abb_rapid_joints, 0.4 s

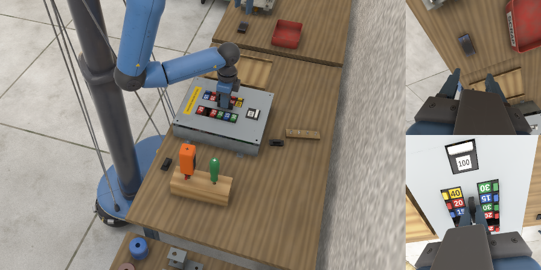R joints 3 -27 123 0 -96 37, 270 -226 102, 0 0 -100, -64 -77 0, 14. L joints 0 20 86 0 -106 17, 554 216 166, 0 0 -100, 29 -96 0, 60. Torso joints 845. Base. Camera -172 -1092 1102, 24 58 -78, 93 -38 0
T_ROB_R: MoveAbsJ [3.3,-26.6,122.8,0.1,-96.3,36.7], vmax, fine, tool0;
T_ROB_R: g_MoveTo 13.7;
T_ROB_L: MoveAbsJ [0.1,19.8,85.8,0.0,-105.5,16.7], vmax, fine, tool0;
T_ROB_L: g_MoveTo 60.1;
Set_torso [845.0];
Set_base [0.0,0.0,0.0];

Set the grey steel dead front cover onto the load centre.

T_ROB_R: MoveAbsJ [3.3,-26.6,120.9,0.1,-94.3,36.7], vmax, fine, tool0;
T_ROB_R: g_MoveTo 0.0;
T_ROB_L: MoveAbsJ [0.2,19.7,85.8,0.0,-105.5,16.7], vmax, fine, tool0;
